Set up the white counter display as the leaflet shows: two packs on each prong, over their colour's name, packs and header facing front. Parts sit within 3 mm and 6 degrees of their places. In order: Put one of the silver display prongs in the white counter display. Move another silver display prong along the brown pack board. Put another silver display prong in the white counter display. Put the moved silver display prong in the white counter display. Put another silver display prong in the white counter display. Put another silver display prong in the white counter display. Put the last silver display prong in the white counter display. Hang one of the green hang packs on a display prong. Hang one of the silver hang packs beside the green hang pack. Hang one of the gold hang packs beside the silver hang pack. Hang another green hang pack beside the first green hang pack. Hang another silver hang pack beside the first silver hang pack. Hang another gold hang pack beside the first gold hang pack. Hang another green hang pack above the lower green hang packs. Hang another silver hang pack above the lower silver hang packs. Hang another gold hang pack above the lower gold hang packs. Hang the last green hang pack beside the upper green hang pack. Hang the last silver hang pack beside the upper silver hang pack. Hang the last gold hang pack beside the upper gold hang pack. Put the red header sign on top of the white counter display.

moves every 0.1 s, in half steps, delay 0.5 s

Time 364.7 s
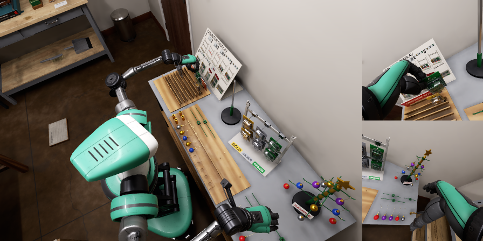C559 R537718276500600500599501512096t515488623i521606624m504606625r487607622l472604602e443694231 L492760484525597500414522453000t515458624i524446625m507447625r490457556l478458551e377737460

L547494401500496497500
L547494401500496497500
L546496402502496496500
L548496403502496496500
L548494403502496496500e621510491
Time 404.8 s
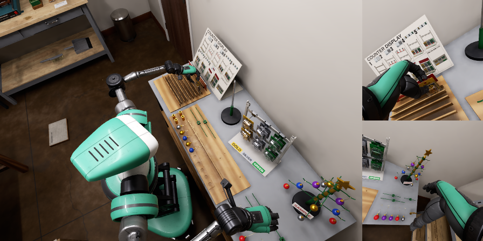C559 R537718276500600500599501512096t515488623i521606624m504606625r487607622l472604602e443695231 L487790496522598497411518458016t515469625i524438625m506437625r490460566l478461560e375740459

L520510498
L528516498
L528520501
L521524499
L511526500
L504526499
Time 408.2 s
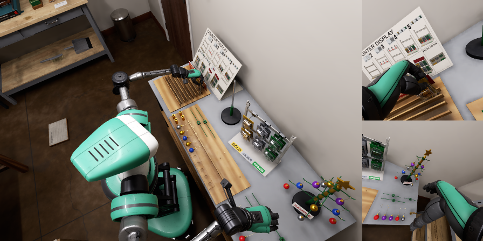C559 R537718276499600500599501512096t515488623i521606624m504606625r487607622l472604602e443695231 L494799496521598497411518458000t515458624i523447625m506447625r490460558l479460553e382740462

L500454500
L502444493e500506500
L506438486
L512440469
L522446444
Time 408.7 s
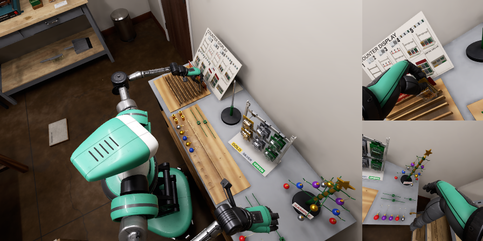C559 R537718276499600500599501512096t515488623i521606624m504606625r487607622l472604602e443695231 L494793496521598497411518458000t515458624i523447625m506447625r490459557l479459552e381739462

L531454422501498501500
L535464412503496500500
L538472406501496499500
L537476405502496496500
L536478404502496496500
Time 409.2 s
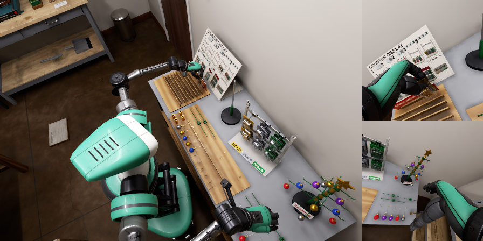C559 R537718276500600500599501512096t515488623i521606624m504606625r487607622l472604602e443695231 L496778491522598497411518457000t515458624i523447625m506447625r490458556l478458551e381740462

L537478402503496497500
L539480404503494497500
L540482405504494496500
L540482405503494494500
L539482404502494496500
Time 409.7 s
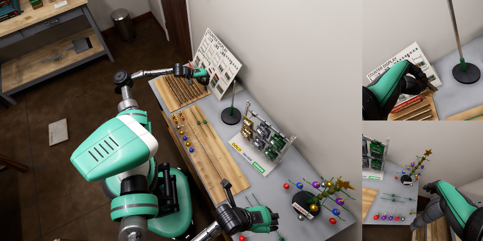C559 R537718276499600500599501512096t515488623i521606624m504606625r487607622l472604602e443695231 L506769466524597500413521455000t515458624i523447625m506447625r490458556l478458551e389739464

L538480404504494496500e606496496
L540482405504494496500
L541480404504494496500
L543484405504494496500
L544484407504494496500
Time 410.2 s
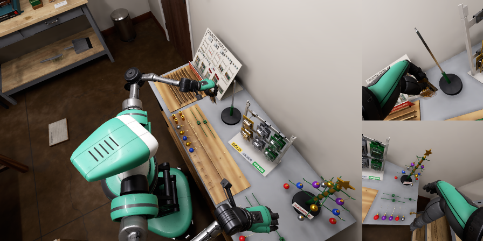C559 R537718276500600500599501512096t515488623i521606624m504606625r487607622l472604602e443695231 L516764440528596504417526450000t515458624i523447625m506447625r490458556l478458551e410740467

L546486405503492494500e606488447
L548486408503494494500e600486437
L552486410504494496500e593484429
L555490418504494496500e582486426
L556490431
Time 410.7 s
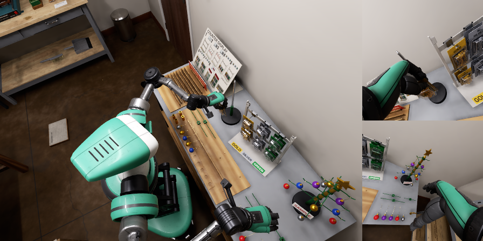C559 R537718276500600500599501512096t515488623i521606624m504606625r487607622l472604602e443695231 L529759411531595510422531446000t515458624i523447625m506447625r490458556l478458551e441738459

L554494452502498496500
L552496479502498496500
L540498498
L527498508
L514498509
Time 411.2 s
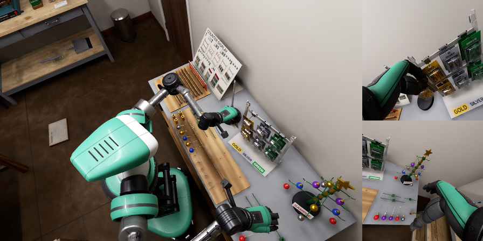C559 R537718276499600500599501512096t515488623i521606624m504606625r487607622l472604602e443694231 L542756390534593514426536443000t515458624i523447625m506447625r490458556l478458551e464734440

hold
hold
L499500501501498499500
hold
L500500500500500500500
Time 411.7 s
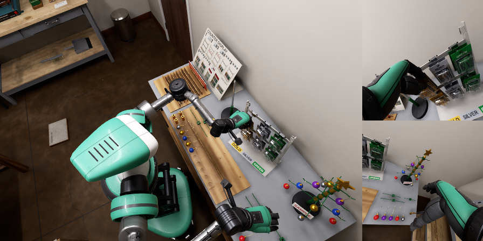C559 R537718276499600500599501512096t515488623i521606624m504606625r487607622l472604602e443694231 L552755386535592516427537442000t515458624i523447625m506447625r490458556l478458551e469734434

hold
hold
L504500504500504503500
L510502507500508506500
L512502510
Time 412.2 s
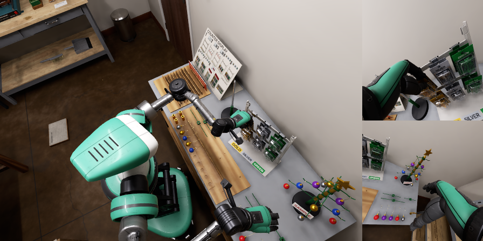C559 R537718276499600500599501512096t515488623i521606624m504606625r487607622l472604602e443695231 L553755386536592516428538442000t515458624i523447625m506447625r490458556l478458551e469734434

L514500512
L512498510
L511500509
L507502507499500501500
L505502506497500503500
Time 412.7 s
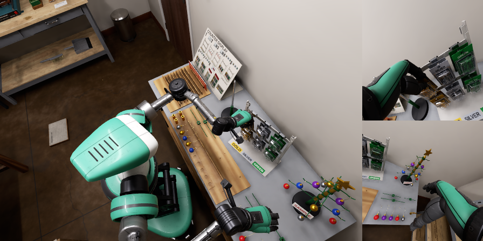C559 R537718276499600500599501512096t515488623i521606624m504606625r487607622l472604602e443695231 L554756387534593515425536445000t515458624i523447625m506447625r490458556l478458551e468734435

L504500504496500504500e499494501
L504500504494500505500
L503500503496494504500
L501500501498490504500
L501502499500492503500
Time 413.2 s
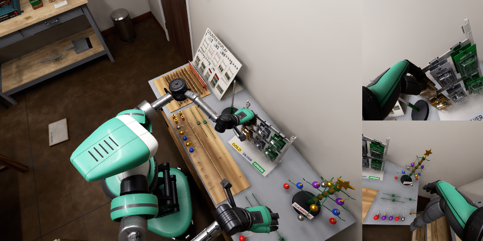C559 R537718276499600500599501512096t515488623i521606624m504606625r487607622l472604602e443695231 L557756390532594514424534444000t515459624i523447625m506447625r490458556l478458551e468735435

hold
hold
hold
Lt500505500i500501500m500501500l501500500
Lt500507501i500501500m500501500
